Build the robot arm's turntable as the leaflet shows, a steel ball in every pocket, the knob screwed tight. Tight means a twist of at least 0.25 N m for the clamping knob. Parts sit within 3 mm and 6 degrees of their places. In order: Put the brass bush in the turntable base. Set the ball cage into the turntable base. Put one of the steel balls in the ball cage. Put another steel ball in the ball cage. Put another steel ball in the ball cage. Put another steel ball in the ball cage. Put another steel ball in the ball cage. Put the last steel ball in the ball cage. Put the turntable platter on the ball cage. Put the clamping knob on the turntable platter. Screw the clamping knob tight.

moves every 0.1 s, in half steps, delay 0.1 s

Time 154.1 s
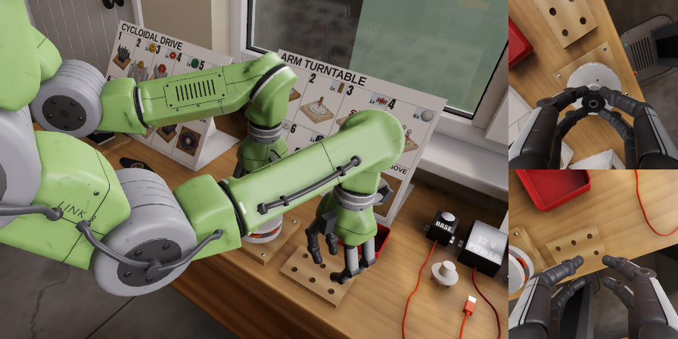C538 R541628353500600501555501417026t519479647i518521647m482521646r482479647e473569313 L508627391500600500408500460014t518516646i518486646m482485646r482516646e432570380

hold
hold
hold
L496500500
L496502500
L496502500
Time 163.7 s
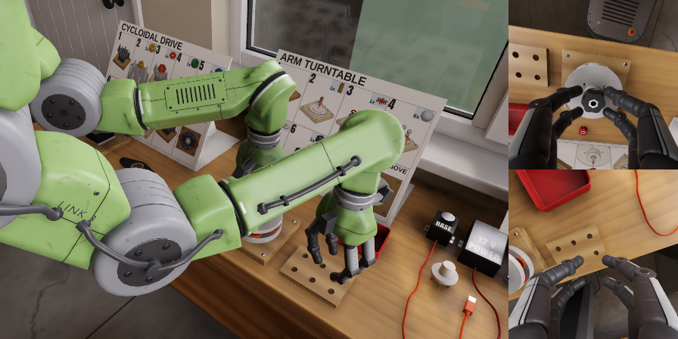C538 R541628353500600501555501417026t519479647i518521647m482521646r482479647e473569313 L508630391499600500405499532031t518523646i518476647m482477646r482523646e432570380

L498498500500408500500
L498498500500424500500
L496500500500444500500
L498498500500462498500
L498498500500480498500
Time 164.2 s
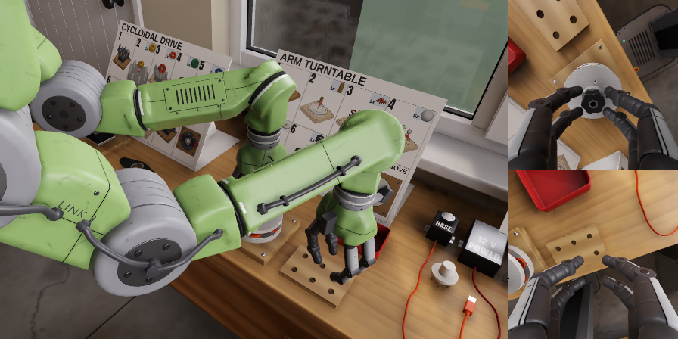C538 R541628353500600501555501417026t519479647i518521647m482521646r482479647e473569313 L508630391499600499406499465031t518523646i518476647m482477646r482523646e432570380

hold
hold
Lt500498500i500503500m500502500r500498500
Lt500495500i500506500m500505500r500492500
Lr500491500
Lt500495500i500506500m500505500r500496500
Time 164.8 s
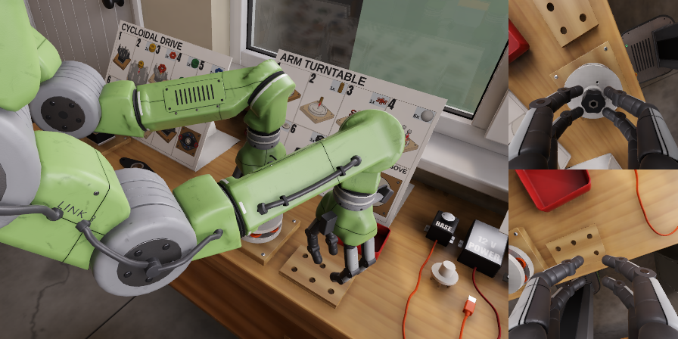C538 R541628353500600501555501417026t519479647i518521647m482521646r482479647e473569313 L508630391500600499408500460025t518520646i518480647m482479646r482520646e431570380

Lt500495500i500505500m500505500r500496500
Lm500505500r500501500
Lt500497499i500505498m500504499r500494499
Li500507497m500505498r500492498
Lt500495498i500508497m500506497r500490497
Lm500506498r500492498
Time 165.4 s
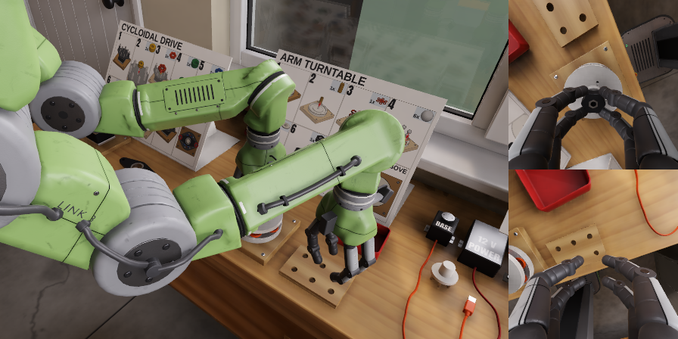C538 R541628353500600501555501417026t519479647i518521647m482521646r482479647e473569313 L508630391500600500408499460014t518515646i518485646m482485646r482515647e431570380

Lt500496499i500506498m500504499r500493498
Lt500497499r500494498
hold
L498498500500502500500
L498498500500512500500
L498498500500526500500
L498498500500548500500
L498498500500566500500
L498498500500584500500
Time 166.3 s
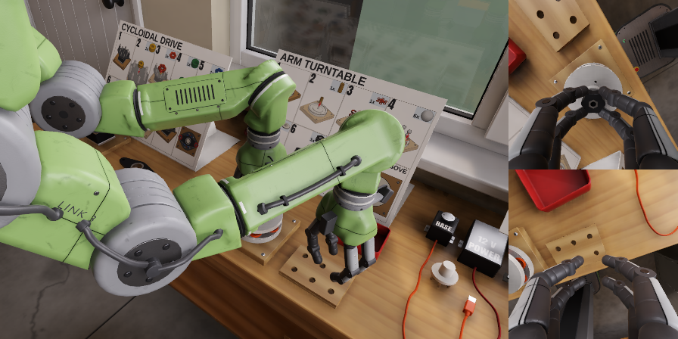C538 R541628353500600501555501417026t519479647i518521647m482521646r482479647e473569313 L508630391499600500401499484014t518515646i518485646m482485646r482515647e432570380

L498498500498596500500
L498498500498602500500m500505498r500492497
L498500500500604500500t500496499i500507498m500506498
L498498500500604500500i500508498m500507498r500491497
L498498500500604500500m500506498
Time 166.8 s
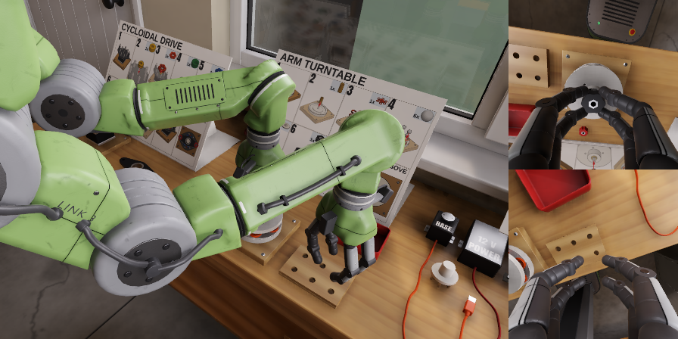C538 R541628353500600501555501417026t519479647i518521647m482521646r482479647e473569313 L507630391499600500424499566014t519515646i518485646m482485646r482515646e432569380

L498500500500602500500
L498500500500604500500
L498500500500604500500
L498500500500604500500
L498500500500604500500
